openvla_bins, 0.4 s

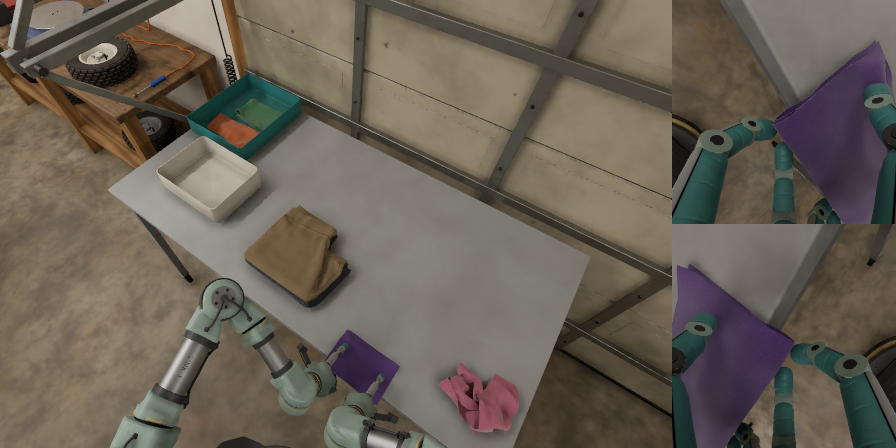R 88 493 1060, 30 16 94, -52 86 2, 54, tips 0 -73 148, 14 8 147, -14 8 147. L -18 429 1104, 30 15 94, 51 -86 -3, 60, tips 0 83 146, 14 -8 147, -13 -8 147. Base. Camera 1959, 0 -56 -83

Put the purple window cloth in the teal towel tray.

134 116 122 128 128 128 100 128 126 127 128 128 128 128 128 128 134 115 121 128 128 128 107 128 128 128 128 128 128 128 128 128 128 128 128
